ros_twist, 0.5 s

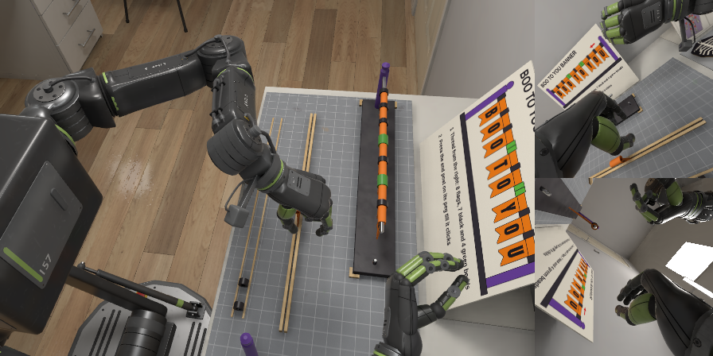R 734 7 238, 83 55 12, -56 79 27, 6, tips 15 36 124, 21 58 125, 4 58 125, -13 58 122, -28 60 109. L 515 98 157, 1 0 -100, -100 -1 -1, 17, tips 15 -24 124, 15 -69 125, 6 -44 74, -10 -40 66, -22 -39 59. Base. Camera 561 -283 844, -16 57 -81, 98 17 -7

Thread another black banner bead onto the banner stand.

right_twist: {linear: {x: -0.001, y: 0.000, z: 0.000}, angular: {x: 0.00, y: 0.00, z: 0.00}}
right_gripper: {position: 0.007}
right_thumb: {thumb_x: 0.000, thumb_y: 0.000, thumb_z: 0.000}
right_index: {index_x: 0.000, index_y: 0.000, index_z: 0.000}
right_middle: {middle_x: 0.000, middle_y: 0.000, middle_z: 0.000}
right_ring: {ring_x: 0.000, ring_y: 0.000, ring_z: 0.000}
right_little: {little_x: 0.000, little_y: 0.000, little_z: 0.000}
left_twist: {linear: {x: -0.175, y: -0.081, z: -0.037}, angular: {x: 0.00, y: 0.00, z: 0.00}}
left_gripper: {position: 0.018}
left_thumb: {thumb_x: 0.000, thumb_y: 0.000, thumb_z: 0.000}
left_index: {index_x: 0.000, index_y: 0.000, index_z: 0.000}
left_middle: {middle_x: 0.000, middle_y: 0.000, middle_z: 0.000}
left_ring: {ring_x: 0.000, ring_y: 0.000, ring_z: 0.000}
left_little: {little_x: 0.000, little_y: 0.000, little_z: 0.000}
cmd_vel: {linear: {x: 0.000, y: 0.000}, angular: {z: 0.000}}
